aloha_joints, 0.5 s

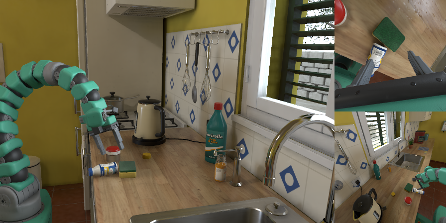R joints 27 -7 -21 29 44 23 84, 391 -99 108, 34 -19 -92, 71 -59 38, 79. Torso joints 133. Camera 291 -1172 496, 28 94 -22, 96 -28 3
[0.479, -0.117, -0.360, 0.501, 0.771, 0.400, 1.472, 0.72, 0.133]

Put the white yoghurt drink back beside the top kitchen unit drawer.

[0.679, -0.141, -0.258, 0.558, 0.919, 0.412, 1.758, 0.72, 0.133]
